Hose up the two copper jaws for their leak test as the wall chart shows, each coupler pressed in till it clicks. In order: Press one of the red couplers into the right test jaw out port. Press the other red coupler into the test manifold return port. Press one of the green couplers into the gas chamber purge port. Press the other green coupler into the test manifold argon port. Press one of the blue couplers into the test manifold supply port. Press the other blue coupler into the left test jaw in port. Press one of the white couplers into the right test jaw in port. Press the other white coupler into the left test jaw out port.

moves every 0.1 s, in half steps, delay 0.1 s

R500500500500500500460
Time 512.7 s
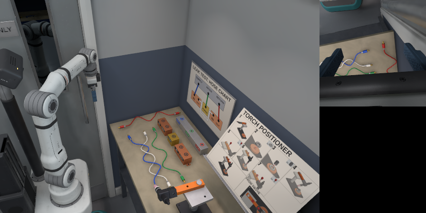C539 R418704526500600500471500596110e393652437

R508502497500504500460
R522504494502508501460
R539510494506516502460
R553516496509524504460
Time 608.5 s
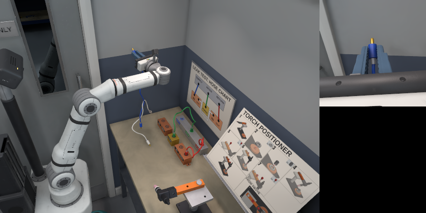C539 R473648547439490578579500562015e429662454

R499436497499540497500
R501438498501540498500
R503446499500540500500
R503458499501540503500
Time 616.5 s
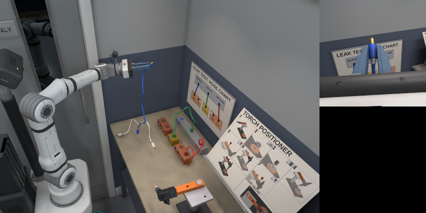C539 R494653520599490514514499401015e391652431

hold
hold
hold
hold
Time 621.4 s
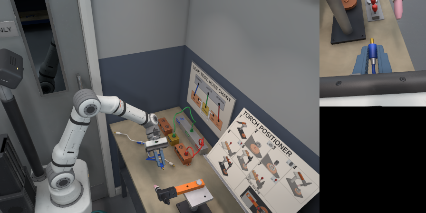C539 R513750442528554421406500467015e432663453

R530562469517496505500
R530560469517496505500
R528558468517496505500
R525558471515496506500
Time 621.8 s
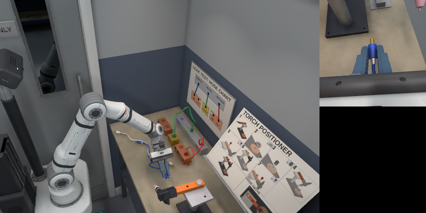C539 R519763435527564428406500465015e438665450

R519556473509498504500
R515554480
R509548484503500499500
R504542491
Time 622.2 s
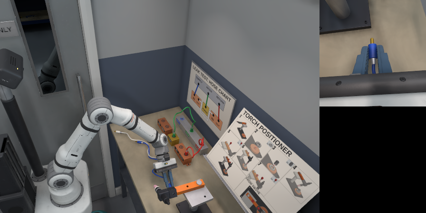C539 R524773430526570433407500464015e446669448

R500534494
R501524498
R500514500
R498506499
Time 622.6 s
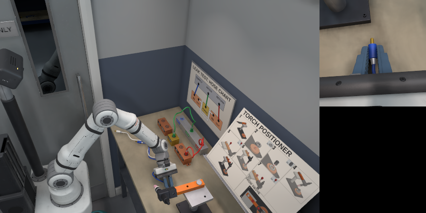C539 R525782428526570434407500464015e450672449

hold
hold
hold
R500500500500500500511
hold
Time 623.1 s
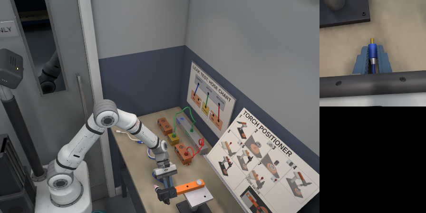C539 R525783428526570434407500464015e450673449

hold
hold
hold
hold
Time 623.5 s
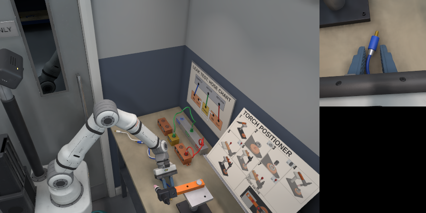C539 R525783428526570434407500464026e450673449

R501492503
R500482506500498500500
R498468521498496499500
R495460543496492498500
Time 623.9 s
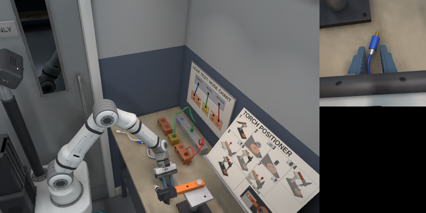C539 R525781429527570434407500463026e449672449

R496460569496486500500
R493468592496482500500
R492478605494478498500
R493484609494478498500
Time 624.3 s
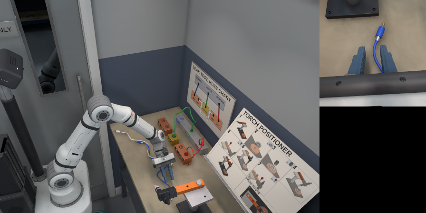C539 R523774442533569435411500455026e444669454

R493492609499478497500
R494500610501476498500
R496508602501478498500
R499516588500482500500
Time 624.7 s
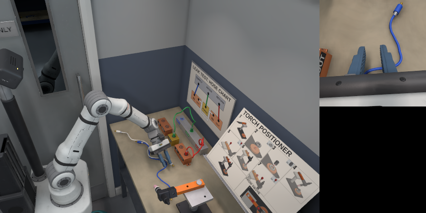C539 R522772465544566440420500441026e439670463

R502520564502488501500
R503518536502492501500
R500512515
R500506504
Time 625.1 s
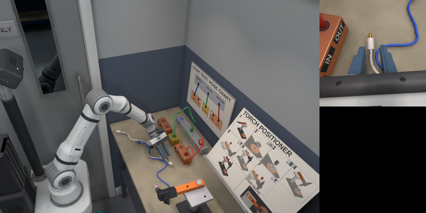C539 R521775479550567445426500433026e440673469

hold
hold
hold
R507504492
R516512483500502500500
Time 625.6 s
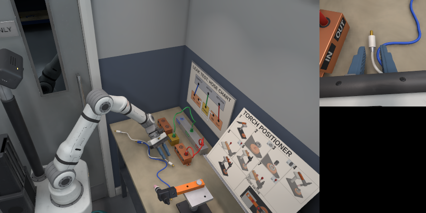C539 R522776480550567445426500433026e440673470

R523518475499504502500
R525520476499504502500
R518520481
R509520489
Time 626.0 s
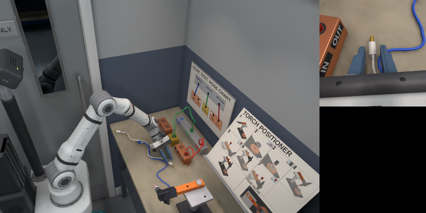C539 R526779475548567444424500434026e444675469

R502518494
R501512498
R500506500
R500502500
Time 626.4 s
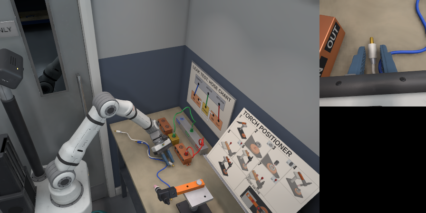C539 R527783474548567444424500435026e446677470

R500502500500500500474
hold
hold
hold
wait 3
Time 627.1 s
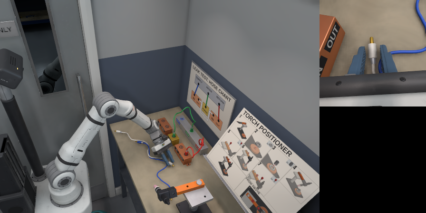C539 R527783474548567443424499435021e446677470

R502502501
hold
hold
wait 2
R500494500504502501500
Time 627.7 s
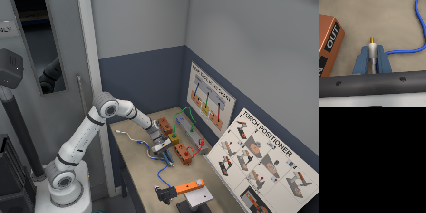C539 R527783474548567443424499435015e446677470

R498484499506504502500
R493466497507508505500
R484454491507514505500
R473450481503522503500
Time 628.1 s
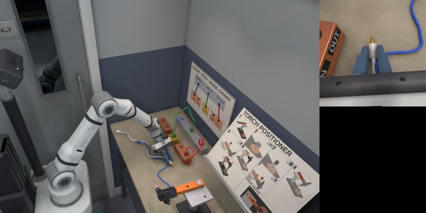C539 R526778473544570444422500438015e445675468

R463452470498528499500
R451460465493532497500
R442468462491536496500
R437480464493538497500
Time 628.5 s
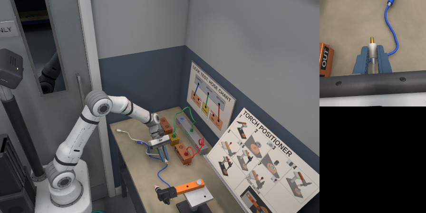C539 R518770467533569435411500455015e440671464

R433488469494538498500
R429496473498538499500
R427502477502540501500
R429512478508538501500
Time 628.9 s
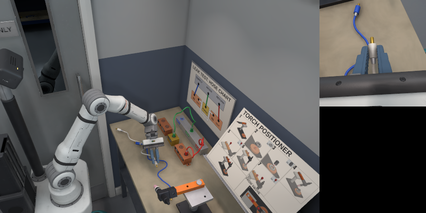C539 R504767461515567427402501481015e437669463

R432524481513536501500
R434532486517532500500
R442538489519528501500
R455540493517520500500
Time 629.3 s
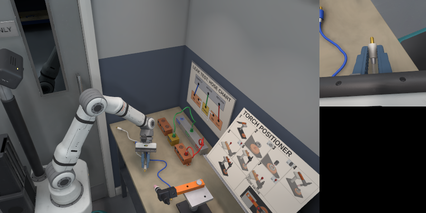C539 R490773457497574432400501505015e435666460

R469538496513514499500
R484534498
R494530498
R500522500
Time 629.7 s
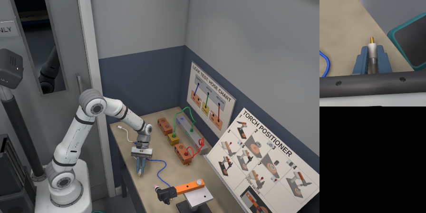C539 R484781456492578439401501514015e436666458

R500512500
R500504500
hold
hold
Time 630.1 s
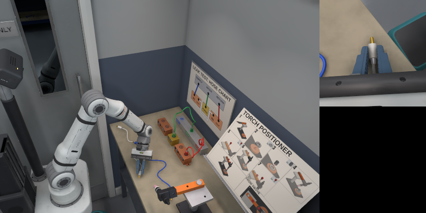C539 R484783456492578439401501513015e437667460

hold
R500500500500502500511
hold
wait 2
R500496500
